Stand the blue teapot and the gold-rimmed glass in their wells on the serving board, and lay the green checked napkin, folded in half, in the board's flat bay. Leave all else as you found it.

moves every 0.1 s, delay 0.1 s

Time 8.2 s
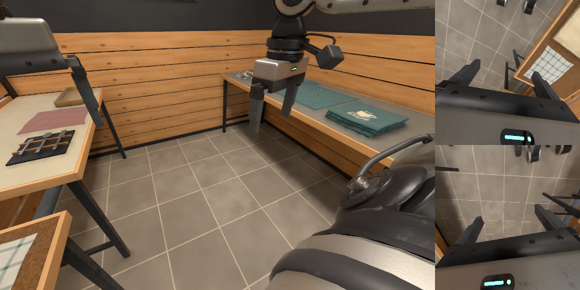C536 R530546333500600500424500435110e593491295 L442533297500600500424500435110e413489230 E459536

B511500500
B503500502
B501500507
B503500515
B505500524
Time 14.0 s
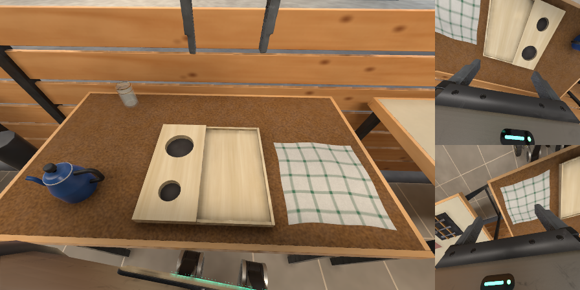C551 R600540276500600500401500515110e613485205 L501533327500600500400500494110e436486301 E509552

L460519516500483500500e468508497
L459520513500483500500e467509496
L458520508500483500500e466509493
L457519504500483500500
L457519500500482500500
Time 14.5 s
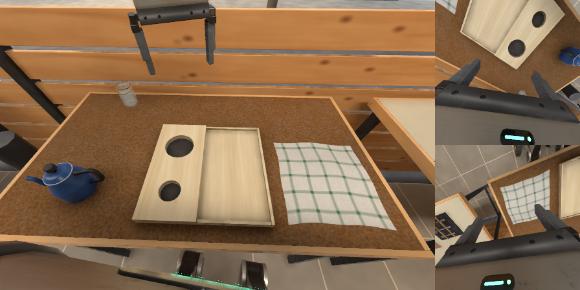C551 R600540277500600500401500515110e613485205 L479544334500600500407500462110e418490298 E509552

L456519496500482501500
L455519493500483501500
L455519491500483500500e464513478
L455519488500483500500e465514475
L455518485500484501500e466518473
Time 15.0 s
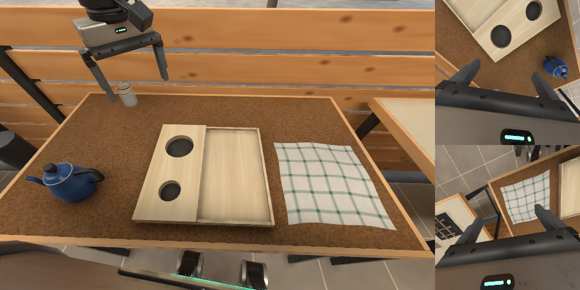C551 R600540277500600500401500515110e613485206 L454555331501600500425501433110e398498289 E509552

L456518482500484501500e466523470
L456517479499485500500e468526467
L458517476499486500500e470533465
L460516474500486501500e473539463
L460515472500486501500
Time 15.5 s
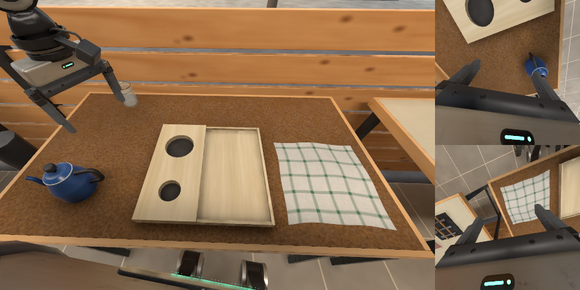C551 R600540277500600500401500515110e613485206 L430565319501600500448500415110e379512271 E509552

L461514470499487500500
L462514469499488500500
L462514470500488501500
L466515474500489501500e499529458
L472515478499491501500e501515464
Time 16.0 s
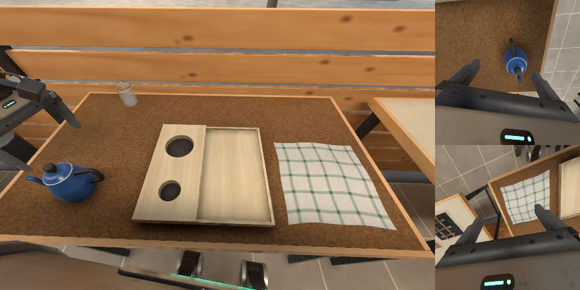C551 R600540277500600500401500515110e613485206 L409573303501600501470501405110e371536247 E509552

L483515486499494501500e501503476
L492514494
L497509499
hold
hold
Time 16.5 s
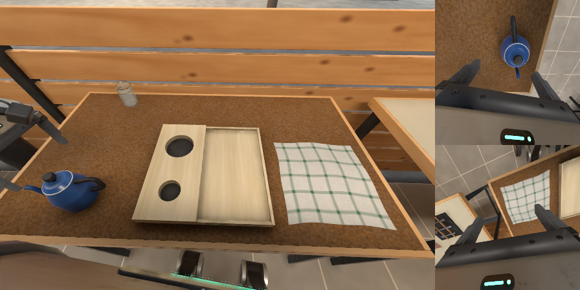C551 R600540277500600500401500515110e613485206 L402579298500600500477500403110e371540235 E509552

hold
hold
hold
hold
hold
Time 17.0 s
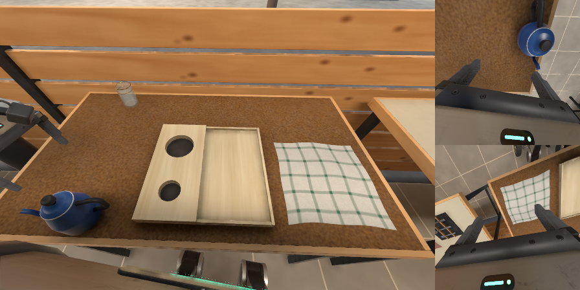C551 R600540277500600500401500515110e613485206 L403579298500600500477500403110e371540235 E509552

L502500494500498497500
L504500486499496494500
L506500480499495492500e504504478
L507500477499495490500e505500471
L507501475498494490500e507501471
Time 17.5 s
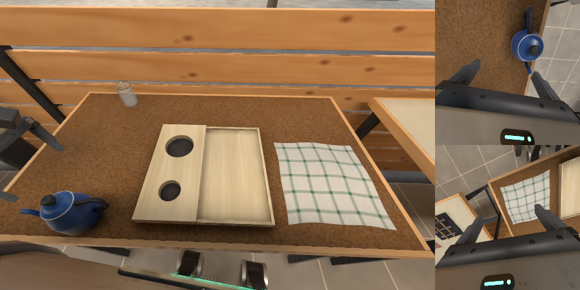C551 R600540276500600500401500515110e613485206 L405579291510600499483501401110e372542229 E509552

L507500476498494490500e508501471
L505500481498496492500e507500477
L503500487499497494500e506498484
L502500493
hold
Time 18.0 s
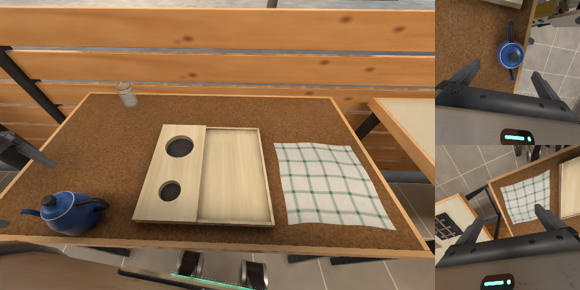C551 R600540277500600500401500515110e613485206 L407580281524597498492500400110e376542215 E509552

hold
hold
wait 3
L504509497
L508520494
L509531494
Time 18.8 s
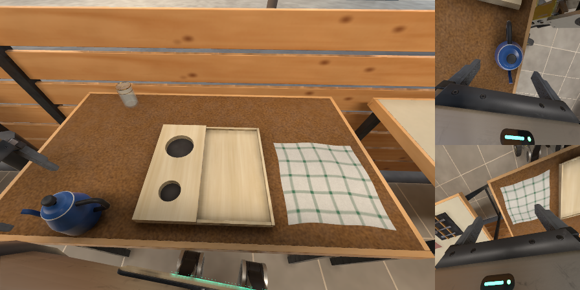C551 R600540277500600500401500515110e613485206 L409583280525597498491500400110e377542213 E509552

L509537497e502501497
L508534499e500501499
L507526499500500500500e500502502
L506521499
L505517500
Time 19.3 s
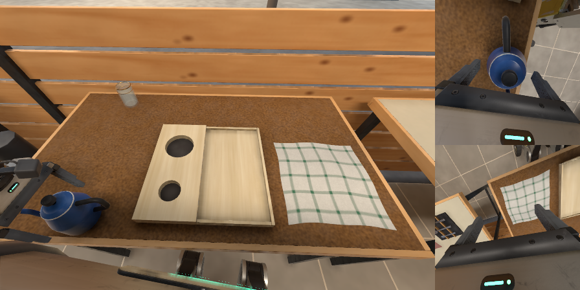C551 R600540277500600500401500515110e613485206 L413599279525597498491500400110e377542211 E509552

L502509500
L500502500
L500500500
L500500500500500500470
hold
hold
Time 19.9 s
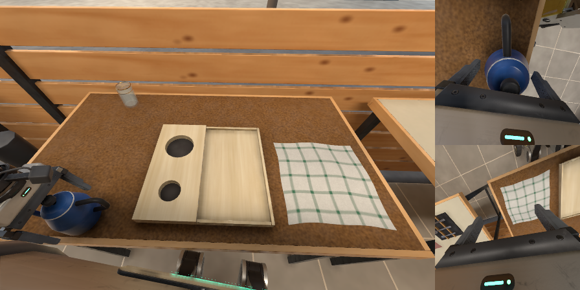C551 R600540277500600500401500515110e613485206 L414603279525597498491500400108e377541212 E509552

hold
hold
hold
L500489500500500500490
L501477501
L507467506500504500500e496502511
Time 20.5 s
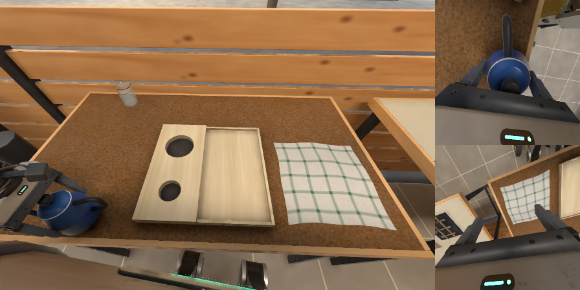C551 R600540276500600500401500515110e613485205 L414600279525597498492500400087e377541212 E509552

L514463512500508500500
L521473519500512500500
L526487524500516500500
L529495527500518499500
L529498528500517499500
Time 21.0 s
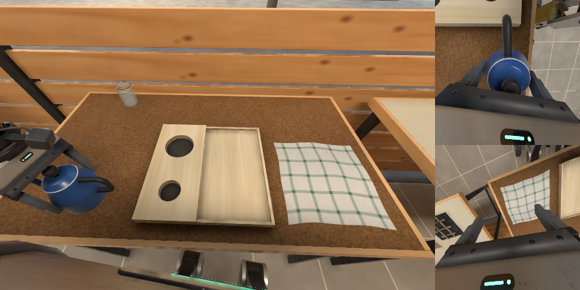C551 R600540277500600500401500515110e613485206 L424587288523597492470500405087e372538229 E509552

L529498527500517500500
L529498527501517500500
L529498527501517499500
L528497527500517499500
L528497527500518500500e521483550
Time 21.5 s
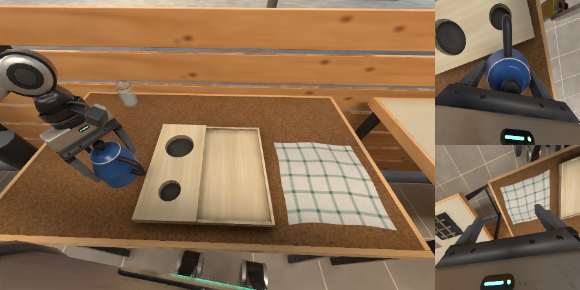C551 R600540277500600500401500515110e613485205 L440586303520597485441500420087e374527262 E509552

L528498527501518500500e526482547
L528498527501517500500
L528497527501517500500
L528497527500517499500
L528498527500517499500
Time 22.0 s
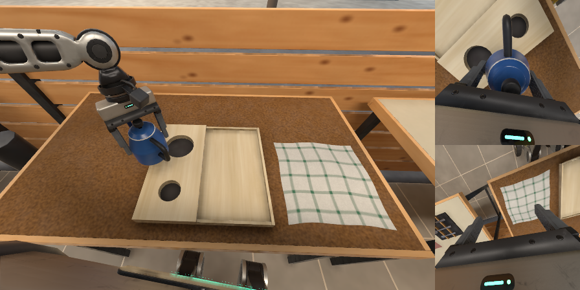C551 R600540276500600500401500515110e613485205 L456585318513597479417500444087e388519288 E509552

L528498527501517500500
L526499524501515500500
L518508517500511500500
L510518510500506500500
L503519504e507506505
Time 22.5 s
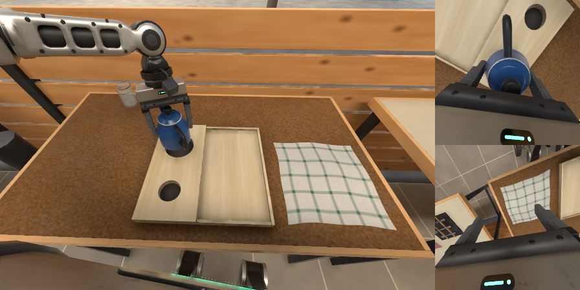C551 R600540277500600500401500515110e613485205 L469588330508597476405500468087e405519303 E509552

L500514501e503502502
L500507500
hold
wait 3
L499500500
L499502500
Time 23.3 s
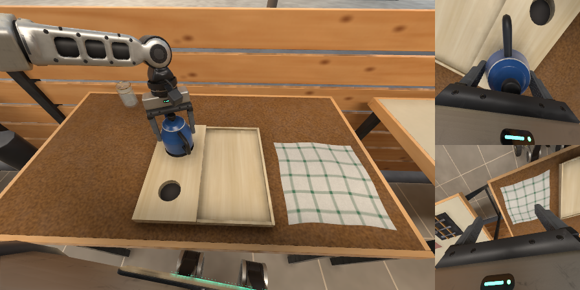C551 R600540276500600500401500515110e613485205 L469593331508597477405500468087e408521304 E509552

L500504499
L500505500
L500505500
L500505500
L500504500
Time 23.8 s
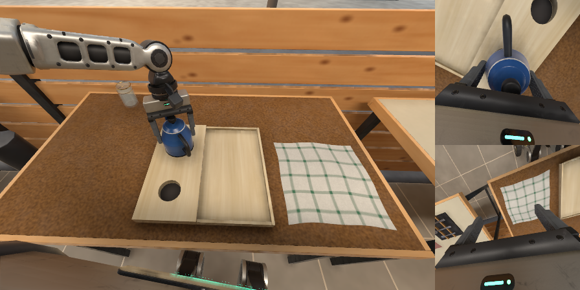C551 R600540276500600500401500515110e613485205 L469596331508597476405500468087e408522304 E509552

L500504500
L500505500
L500505500
L500504500
L500504500
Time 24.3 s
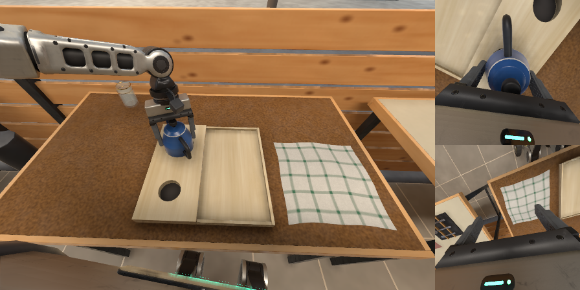C551 R600540276500600500401500515110e613485205 L469599331508597476405500468087e408523305 E509552

L500504500
L500505500
L500499500
hold
hold
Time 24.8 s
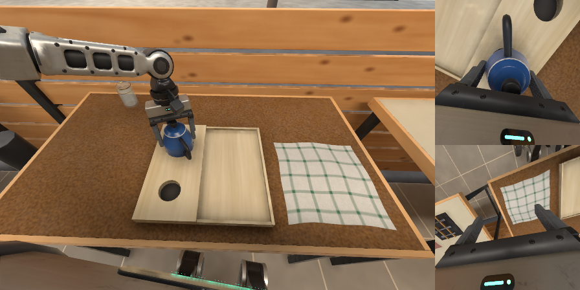C551 R600540276500600500401500515110e613485205 L469599331508597477405500468087e408524305 E509552

hold
hold
hold
L500500500500501500523
hold
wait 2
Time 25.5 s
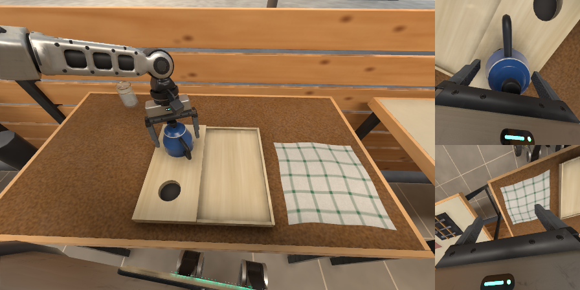C551 R600540277500600500401500515110e613485206 L469599331508597476405500469110e408524305 E509552

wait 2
L500490502
L499478505
L497465508
L495458511
L487459517504502500500
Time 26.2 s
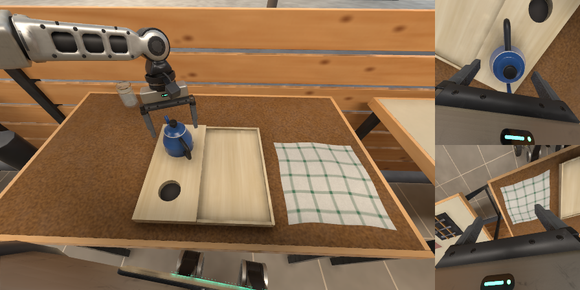C551 R600540277500600500401500515110e613485206 L468588333508597477405500469110e407521304 E509552

L479468522507505500500e490485491
L472484524510508499500e486491489
L467498525513510499497e482498487
L465504525514510500500
L466504525515510500497
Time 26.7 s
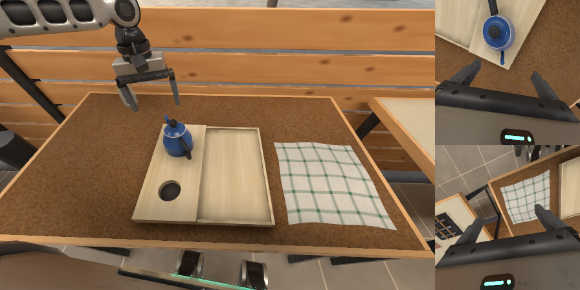C551 R600540276500600500401500515110e613485206 L454577346507600493402506482107e401515299 E509552

L466505525515511500500
L466505525514511499500
L466504526514510499500
L466504525514510500500
L466504525514510500500
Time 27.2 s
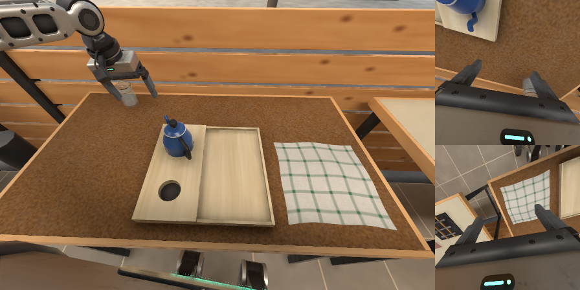C551 R600540277500600500401500515110e613485206 L435579360509598519400509505105e391519291 E509552

L467503525515510499497e488505487
L467503525515510499500
L467503525514510499500
L467504524514510499500
L468503524514510500500
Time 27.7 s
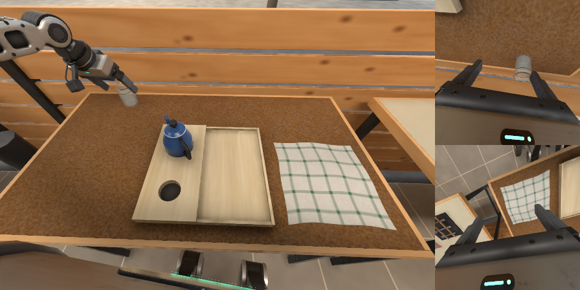C551 R600540277500600500401500515110e613485206 L417582374517589541404506526102e384523284 E509552

L471503522513509500500
L476504520511507500497
L486509516507505500500
L496511513
L500507507501500500500
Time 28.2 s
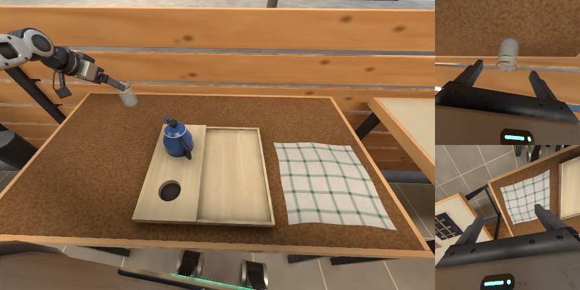C551 R600540277500600500401500515110e613485206 L405585384524580555408501540099e384529283 E509552

L501502502501500500500
hold
hold
hold
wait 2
L503509506500503500492
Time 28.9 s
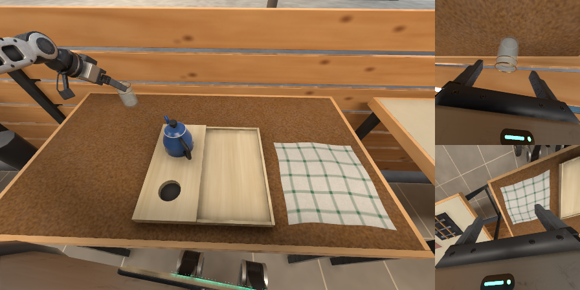C551 R600540277500600500401500515110e613485206 L405586385524580555408500540099e385530284 E509552

L507517512500506500485
L509522516500506500500
L509522516500505500500
L508521514500503500500
L507519513
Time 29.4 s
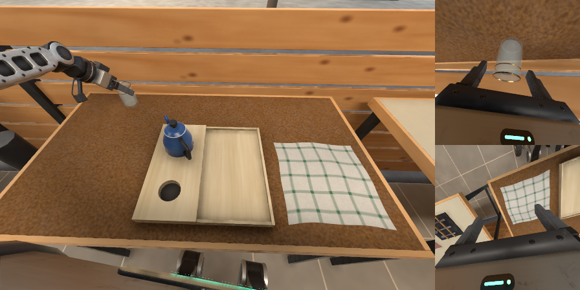C551 R600540277500600500401500515110e613485206 L409596392529580553412500548084e392535292 E509552

L506517512
L505515509
L503508505
hold
hold
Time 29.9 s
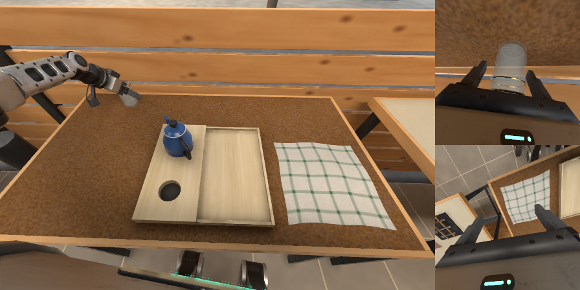C551 R600540276500600500401500515110e613485205 L411603397529580553412500548084e400541298 E509552

L500500500500501500467
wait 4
L500500500500500500495
hold
hold
L500489500e497490500
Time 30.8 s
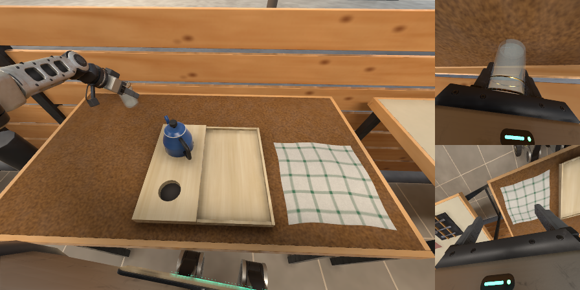C551 R600540277500600500401500515110e613485206 L411603397530580553413500549055e400541299 E509552

L500477500
L500462499
L503456495500501500500
L510460483500506500500
L519470470500511500500
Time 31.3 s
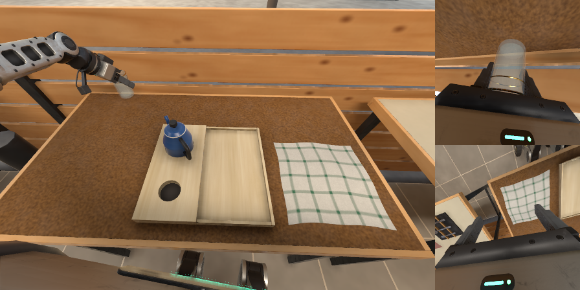C551 R600540277500600500401500515110e613485205 L412589396530580553413500549055e396533296 E509552

L524484460500514500500
Re500500499 L528496455500515499500e477494472
L529502453500516499500
L529503453499516500500
L529503453499516500500
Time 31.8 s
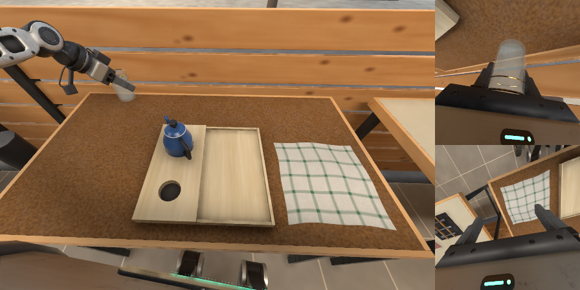C551 R600540276500600500401500515110e613485206 L425581375542579544428500569055e383528282 E509552

L529502453500517500500
L528502452500517499500
L528503452499516499500
L528503453499516500500
L529502453500517500500
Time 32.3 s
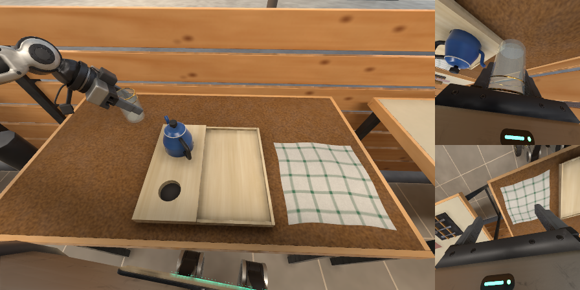C551 R600540277500600500401500515110e613485206 L440582349553580529452500587055e377529270 E509552

L528502452500517499500
L527502452500516499500
L527502453500516500500
L528503453499516500500
L527502452499516500500
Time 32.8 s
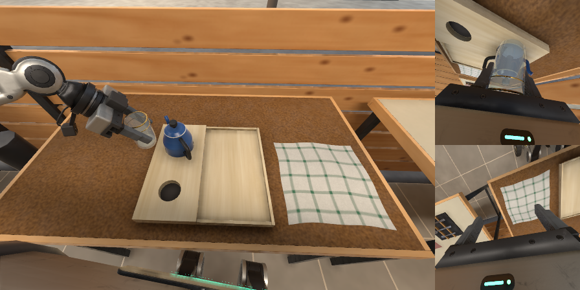C551 R600540277500600500401500515110e613485206 L455583323559580512480499598055e374529264 E509552

L526502452500516500500
L526502454500515500500
L524503457499514500500e503499510
L517511470499511500500e503499511
L509519484500506499500e503502509
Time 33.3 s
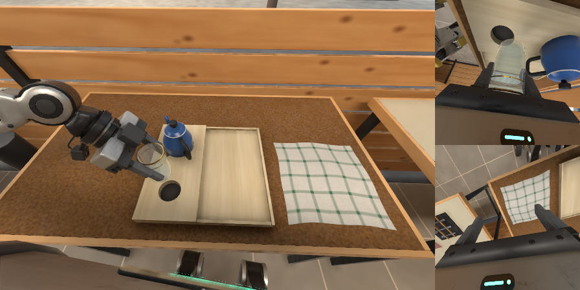C551 R600540277500600500401500515110e613485206 L470585297560580494509500600055e375530266 E509552

L503520493
L501515498
L500508500500500501500
hold
hold
